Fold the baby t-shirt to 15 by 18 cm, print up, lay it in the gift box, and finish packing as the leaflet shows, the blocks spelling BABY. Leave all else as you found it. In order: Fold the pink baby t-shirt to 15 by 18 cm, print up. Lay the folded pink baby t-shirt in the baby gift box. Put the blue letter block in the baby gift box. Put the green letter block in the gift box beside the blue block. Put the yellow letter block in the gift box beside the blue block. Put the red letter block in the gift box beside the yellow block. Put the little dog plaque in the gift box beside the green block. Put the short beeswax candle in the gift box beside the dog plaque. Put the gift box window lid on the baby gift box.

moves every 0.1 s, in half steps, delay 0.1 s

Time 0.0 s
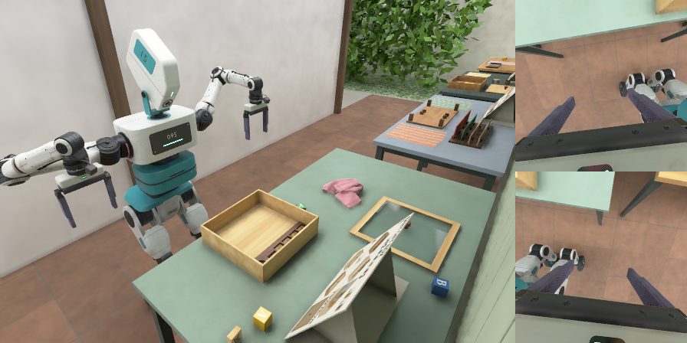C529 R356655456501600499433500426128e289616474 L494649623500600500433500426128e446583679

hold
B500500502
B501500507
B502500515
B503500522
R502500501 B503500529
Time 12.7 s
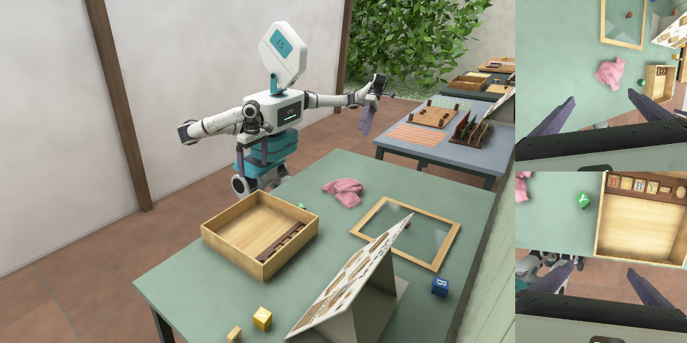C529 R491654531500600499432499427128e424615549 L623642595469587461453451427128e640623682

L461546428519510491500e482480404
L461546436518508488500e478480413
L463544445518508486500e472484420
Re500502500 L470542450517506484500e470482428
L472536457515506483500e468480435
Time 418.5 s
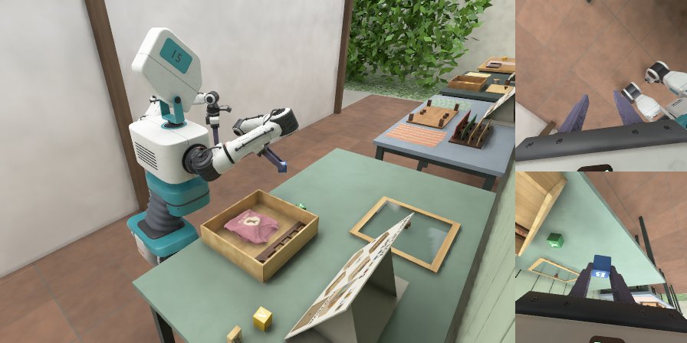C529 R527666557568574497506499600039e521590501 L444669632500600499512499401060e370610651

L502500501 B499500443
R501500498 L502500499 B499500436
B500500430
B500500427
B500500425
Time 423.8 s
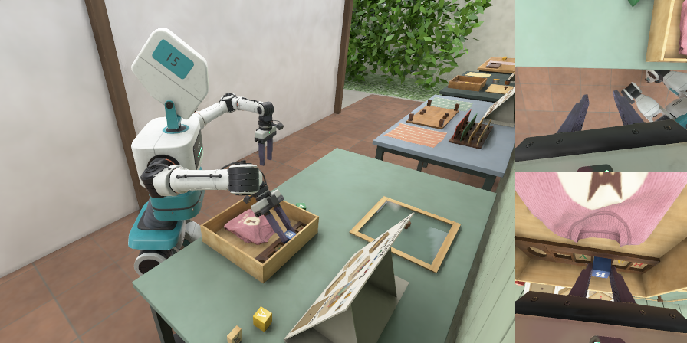C529 R526693469551574455566499575039e487606433 L504669581500600499447499415060e461610641

R500500500
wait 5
R500500500500500500514
R500500500500500500511
hold
hold
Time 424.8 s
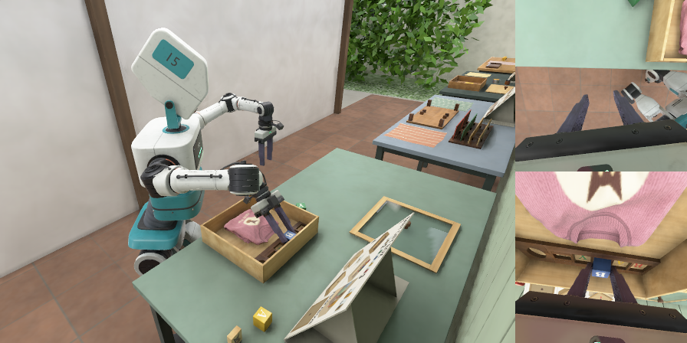C529 R526693469551574455566500575053e487606433 L504669581500600499447499415060e461610641

hold
hold
hold
hold
R499482502
R499462504500500500510
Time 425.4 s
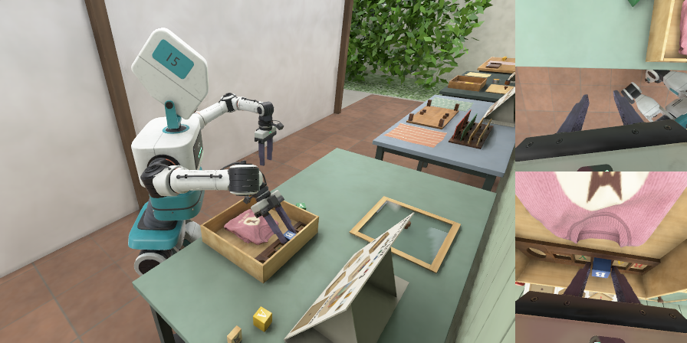C529 R526691469551574455566500575050e487605433 L504669581500600499447499415060e461610641

R498458506502506499500
R498462508507514498500
R503464513509522496500
R506466518511530497500
R504470522511532497500
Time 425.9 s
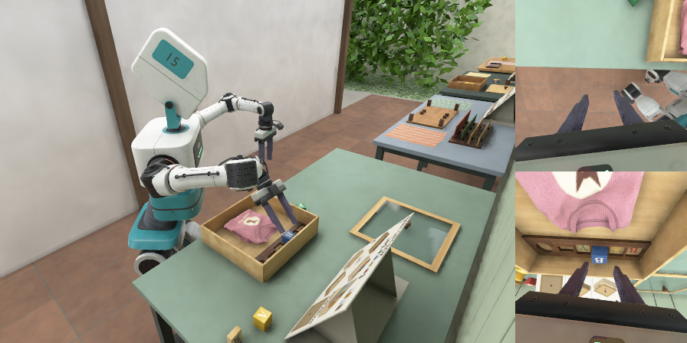C529 R526680473544576452580492560060e486601434 L504669581500600499447499415060e461610641

R506472524514532495500
R506476524514532495500e505490526
R506478522512532495500e504480532
R506478522512532495500e500474531
R506478522514532495500e500482523
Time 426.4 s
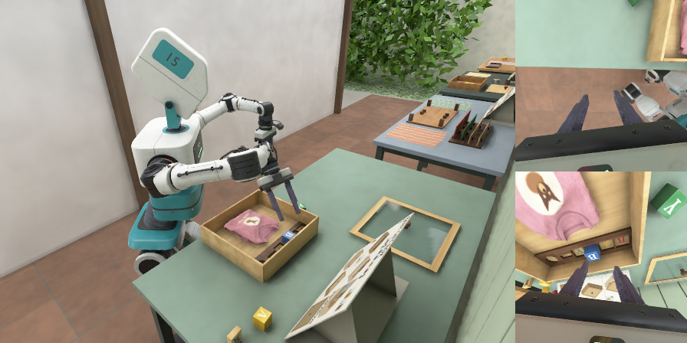C529 R528673478533580450592483534060e487597442 L504669581500600499447499415060e461610641

R504482522514532495500e503494519
R506484522514532495506e503496519
R506488522512530495500e502490525
R508488525512530495500e499484527
R508490525514532495500e500490523
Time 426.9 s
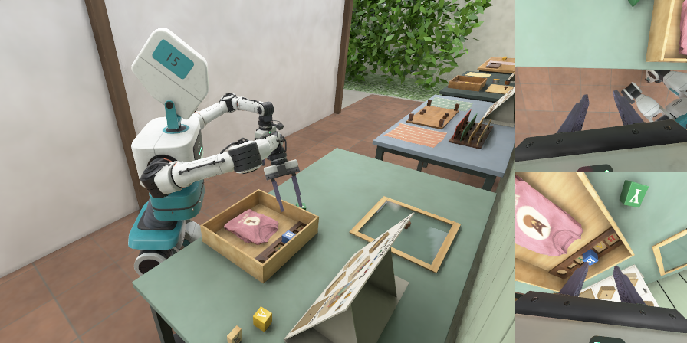C529 R530669484521585452597477502066e488594449 L504669581500600499447499415060e461610641

R508494525516532496500e502498517
R508496525516530496500
R509498527515530498500
R509500529515532498500
R509502527514532495500
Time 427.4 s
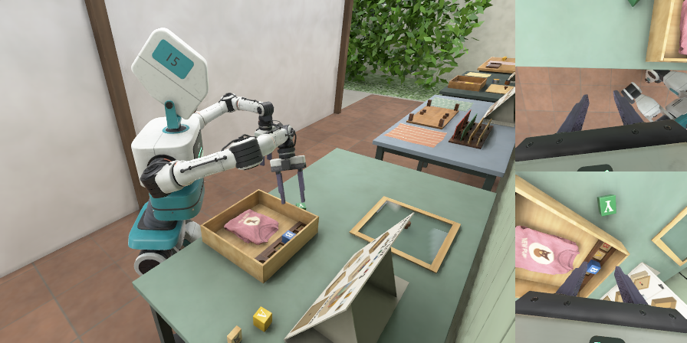C529 R532668492510591460592476468066e489595454 L504669581500600499447499415060e461610641

R509502527514530495500
R509502529516530496500
R511502530516530496500
R511502528516530496500
R509502527516532496500
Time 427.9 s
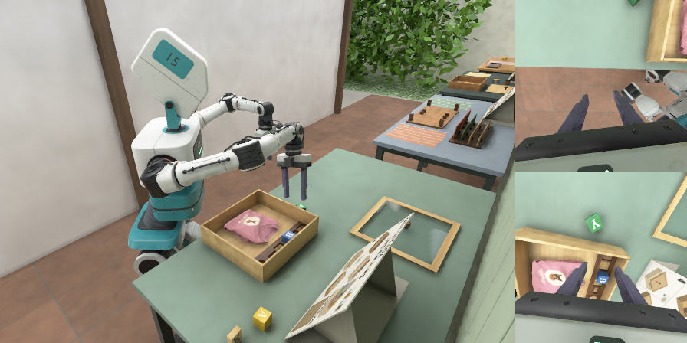C529 R535668499503596471577479440066e490598457 L504669581500600499447499415060e461610641

R511502528516532496500
R511502528516530496500e502500509
R511502528514530495500
R513502530514532495500
R514504533516532496500
